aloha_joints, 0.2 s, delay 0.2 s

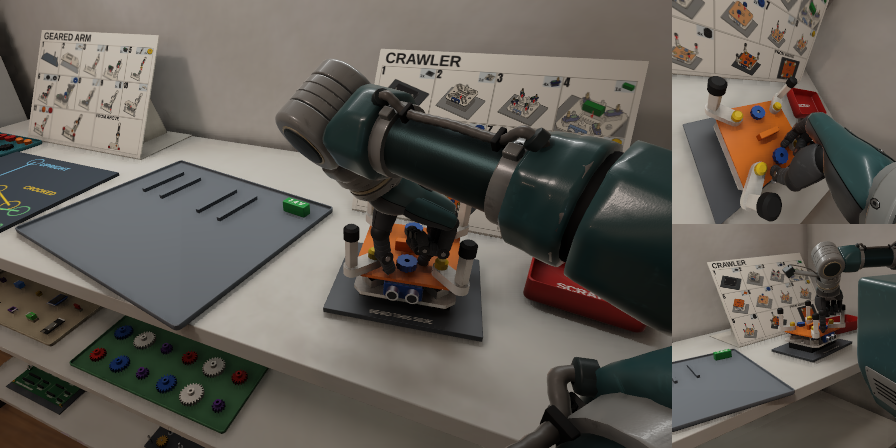R joints 102 27 -90 112 67 -104 108, 517 -22 80, 0 1 -100, 88 -47 -1, 18, tips 15 24 124, 15 70 125, 6 44 70, -10 40 64, -21 39 58. Torso joints 554. Camera 171 -230 377, 62 59 -53, 68 -73 -1
[1.776, 0.476, -1.575, 1.951, 1.164, -1.807, 1.891, 0.19, 0.015, 0.024, 0.124, 0.015, 0.070, 0.125, 0.006, 0.044, 0.070, -0.010, 0.040, 0.064, -0.021, 0.039, 0.058, 0.554]

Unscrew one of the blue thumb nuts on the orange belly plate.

[1.846, 0.408, -1.660, 1.882, 1.262, -1.862, 2.077, 0.19, 0.016, 0.024, 0.124, 0.015, 0.069, 0.125, 0.006, 0.044, 0.074, -0.010, 0.041, 0.065, -0.021, 0.039, 0.059, 0.554]
